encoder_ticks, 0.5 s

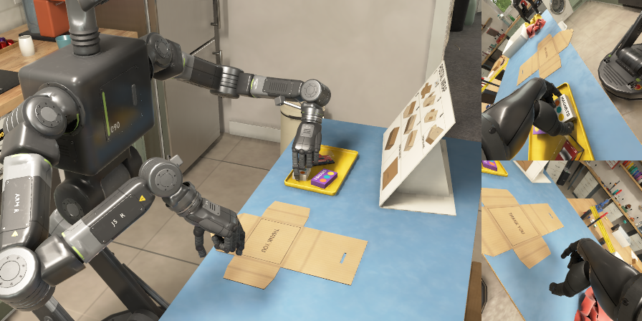R joints 37 51 -37 130 49 -82 32, 405 -181 116, 0 0 -100, 91 42 0, 40, tips 15 9 125, 15 84 125, 6 44 75, -10 40 67, -21 39 59. L joints 27 55 -23 88 94 -85 -73, 411 339 22, 0 0 -100, -8 100 0, 40, tips 15 -9 125, 15 -84 126, 6 -44 75, -10 -40 66, -21 -39 60. Torso joints 322. Base. Camera 834 -1014 869, -36 79 -50, 92 39 -3
2474,2630,1626,3524,2604,1118,2407,40,15,9,125,15,84,125,6,44,75,-10,40,67,-21,39,59,2360,2674,1788,3053,3119,1078,1212,40,15,-9,125,15,-84,126,6,-44,75,-10,-40,66,-21,-39,60,322,0,0,2048

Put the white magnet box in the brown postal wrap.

2474,2630,1626,3524,2604,1118,2407,40,14,9,125,16,85,125,6,44,75,-10,40,67,-21,40,60,2361,2675,1788,3054,3119,1076,1214,21,16,-21,124,16,-71,125,6,-44,71,-10,-40,63,-21,-39,57,322,0,0,2048
